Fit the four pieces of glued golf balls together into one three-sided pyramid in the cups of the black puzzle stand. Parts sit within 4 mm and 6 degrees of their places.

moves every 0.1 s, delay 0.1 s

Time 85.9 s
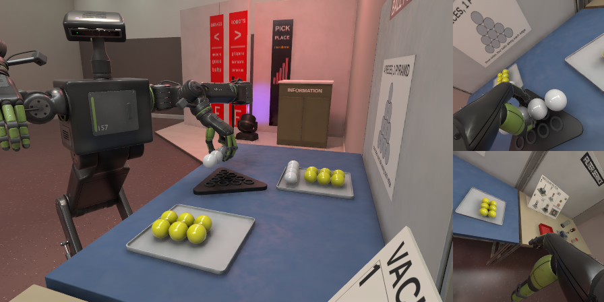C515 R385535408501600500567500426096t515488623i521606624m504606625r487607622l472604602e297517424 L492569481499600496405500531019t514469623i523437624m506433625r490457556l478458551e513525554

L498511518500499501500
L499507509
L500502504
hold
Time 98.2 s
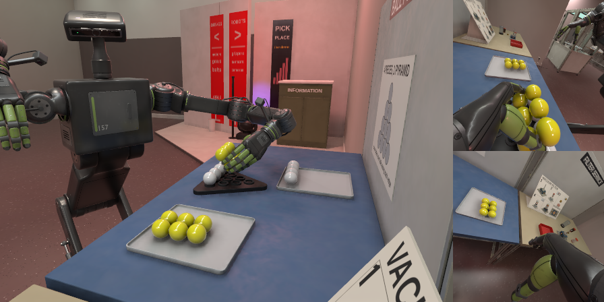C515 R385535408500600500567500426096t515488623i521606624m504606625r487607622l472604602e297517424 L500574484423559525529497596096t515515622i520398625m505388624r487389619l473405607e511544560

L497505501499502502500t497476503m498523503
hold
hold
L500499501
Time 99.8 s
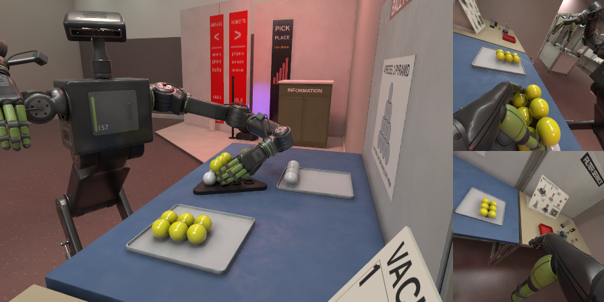C515 R385535408500600500567500426096t515488623i521606624m504606625r487607622l472604602e297517424 L497580485420553530533496594096t515515622i520398625m504388624r487389619l473404607e511548558

L497501502t498484503i501513503m498516503r502508503
Lt499495501i500504501m499506501r501503501l500499500
Lt500501500i500499500m500499499r500499499
L499500501t500503499i500498500m500497498r500497498l500498499
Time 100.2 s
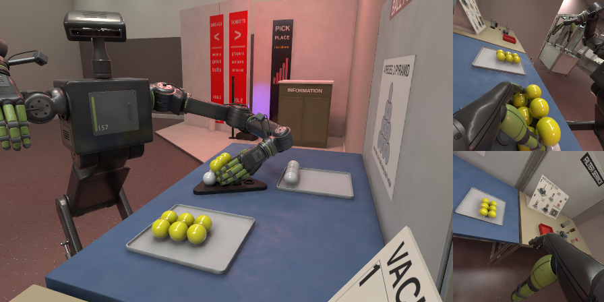C515 R385535408500600500567500426096t515488623i521606624m504606625r487607622l472604602e297517424 L497580485420553529532496595096t516516622i520397625m504387624r487388619l472403606e511548559

L502498500t500504499i500496499m500495497r500496497l500496498
L506495497i500495498m500497498r500496497l500493496
L511489491500500498500t499508495i500487492m500491492r500487491l500482488
L514484483499500496500t499506497i501489494m500497497r500494496l500490494
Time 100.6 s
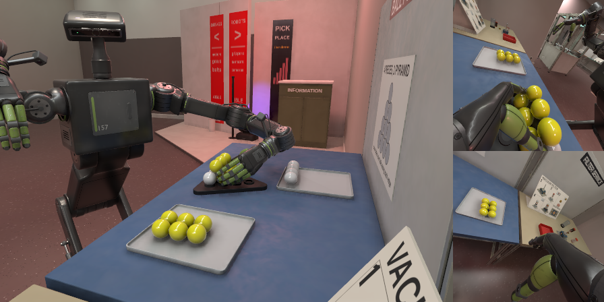C515 R385535408501600500567500426096t515488623i521606624m504606625r487607622l472604602e297517424 L498579484421553530533495594096t516519620i520393624m504383620r487383616l472397603e511548555

L511480473497500492500t499503497i501493495m500498498r500496497l500493494
L505479464496500488500t500496501i501501500m500509506r500509506l499502501e502483472
L495480456495500485500t500494503i500503501r500510507l499500500e501481471
L486483451494499483500t500494503i500507504r500505503l499505504
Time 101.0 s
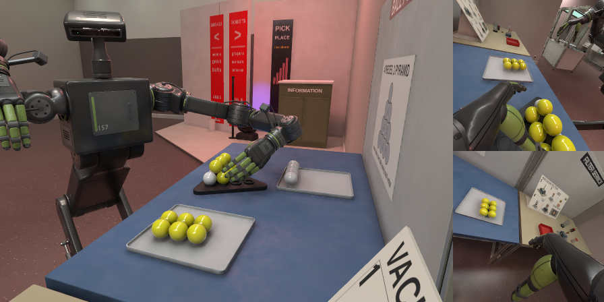C515 R385535408500600500567500426096t515488623i521606624m504606625r487607622l472604602e297516424 L503572471429564527532495595096t515523618i521386620m504383620r487382615l472391599e512541543

L479487450494499482500t500491505i500507504m500507503r500505503
L476490451493499481500i500508503m500512503r500511504l500506504
L474492451493499481500t500494502i500506502m500506502
L473494451493499481500t500495502m500509501r500510502l500504502e492485470
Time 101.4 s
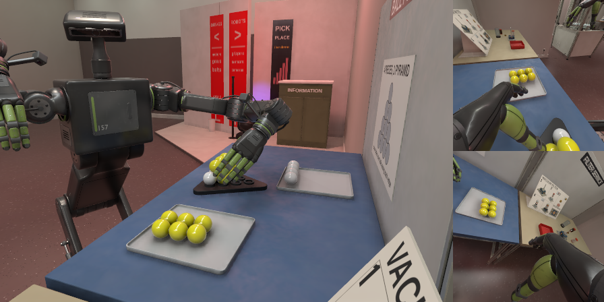C515 R385535408500600500567500426096t515488623i521606624m504606625r487607622l472604602e297517424 L495568448449583520530496595096t515513622i521395624m505395625r487392620l472397603e510536530

L472496451493499482500i500506501r500507501l500503502e490483468
L471498452493499482500t500492501m499506500
L470503453493499481500t500494502i500506501m500501501r500503500l500502501
L471505455493499482500t500496500i500501500m500501500
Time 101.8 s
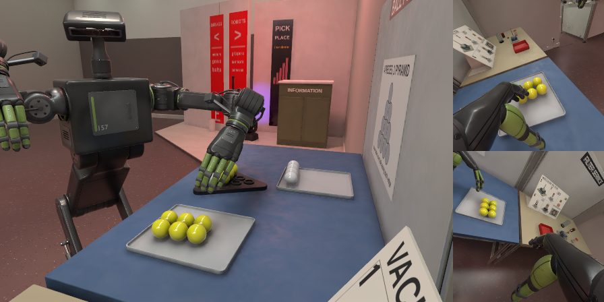C515 R385535408500600500567500426096t515488623i521606624m504606625r487607622l472604602e297517424 L483567426473596511528497596089t515506624i521402626m504402625r487401622l472402606e504529515

L475510461494499484500t500491501i500504500m500504500
L479514467495499486500t501481502i500508501m500507500
L485514477496499489500t500497500i500501500m500501500
L490512486497499493500t500508499i500496499m500497500e491498488
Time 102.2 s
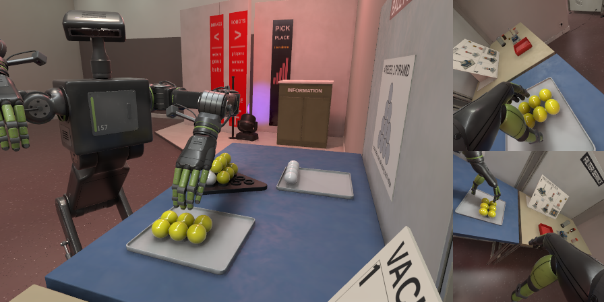C515 R385535408501600500567500426096t515488623i521606624m504606625r487607622l472604602e297516424 L474572409495600503527498596070t515493626i521409626m504406625r487402621l472403606e496528503

L496507495498499497500i500494499
L499502500499500499500
hold
hold
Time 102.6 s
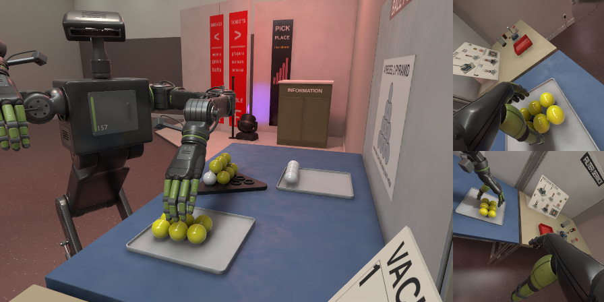C515 R385535408501600500567500426096t515488623i521606624m504606625r487607622l472604602e297516424 L472575406500600501526499596086t515503625i521403625m504403625r487402621l472403606e495528502

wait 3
L501499502
hold
L501499502
hold
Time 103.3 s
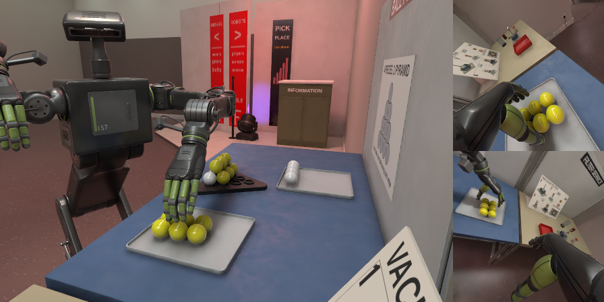C515 R385535408501600500567500426096t515488623i521606624m504606625r487607622l472604602e297516424 L472575406500600501526499596086t515504625i521402625m504403625r487402621l472403606e495528502

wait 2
Lt500501500i500499500r500501500
Lt500504499i501496500m501497500r500520499l501506502
Lt500506499i502494500m501494500r501543484l504534501
Lt500507498i502494499m502492500r502551460l507555481
Lr502534450l505546454
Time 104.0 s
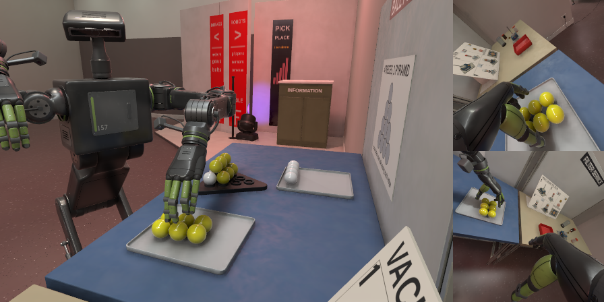C515 R385535408501600500567500426096t515488623i521606624m504606625r487607622l472604602e297516424 L472575406500600501526499596096t515510624i523396625m505397625r488447603l476442606e495528502

Lr502513464l502519455
Ll500502476
Lr500500495l500499492
Ll500499497
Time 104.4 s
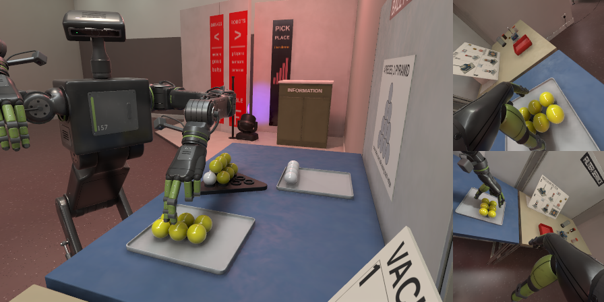C515 R385535408501600500567500426096t515488623i521606624m504606625r487607622l472604602e297516424 L472575406500600501526499596096t515512623i523395624m506394625r490460567l479462562e495528502

hold
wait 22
L500501500t500499501i501501501m500501500
L501505499
L501512498
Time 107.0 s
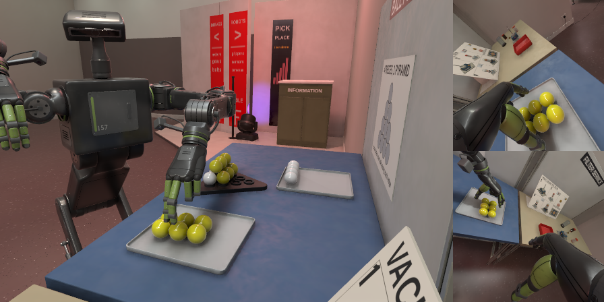C515 R385535408501600500567500426096t515488623i521606624m504606625r487607622l472604602e297516424 L472576406500600501526499596096t515512623i524396625m506395625r490460566l478461560e495528502

L501517498m500501500
L501519499500500499500
L501517500
L500514501
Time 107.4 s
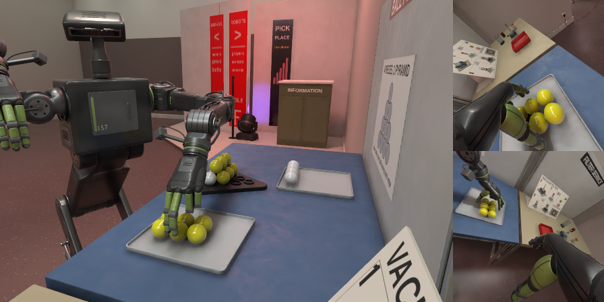C515 R385535408501600500567500426096t515488623i521606624m504606625r487607622l472604602e297516424 L473583405501600501526498596096t515511623i524396625m506395625r490460566l478461560e494533501

L501509501t500491501i500506501m500506500
L501504501t500485501i500514501m500512500
Lt500487500i500513500m500512500
L500500502t500493500i500510500m500512500
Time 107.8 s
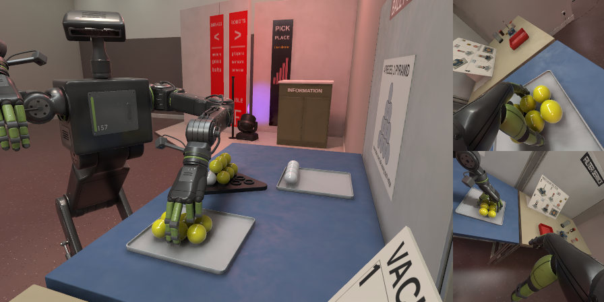C515 R385535408501600500567500426096t515488623i521606624m504606625r487607622l472604602e297516424 L473587404501600501526498596081t515501624i524405626m506404625r490460566l478461560e493534501

L500500501t500494501i499501501m500501500l501500499
Lt501481502i499507502m500505500r500500498l501500498
Lt502467499i498513501m500510499r500500497l501500497
Lt502466498i499516501m500513499
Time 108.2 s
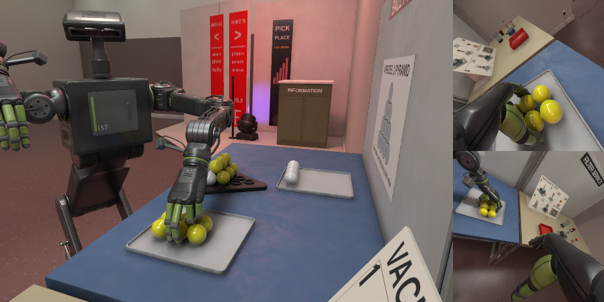C515 R385535408501600500567500426096t515488623i521606624m504606625r487607622l472604602e297516424 L473588405501600501526498596078t515499625i524406626m506407625r490460565l479461559e493535501

Li498517500m500515498r500500497l501500497
Li498518500r500500497
Ll500500498
L500497502r500499497l500500498
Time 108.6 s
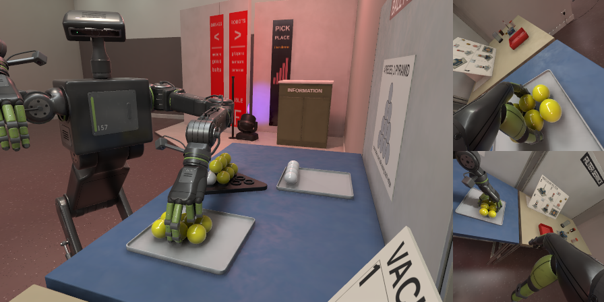C515 R385535408501600500567500426096t515488623i521606624m504606625r487607622l472604602e297516424 L473588404501600502526498596077t515499625i524406626m506408625r490460561l479460555e493535500

L500494502
L501487504500500501500m501514499r500499497l500499498
L503478507500500503500
L507473514501500506500
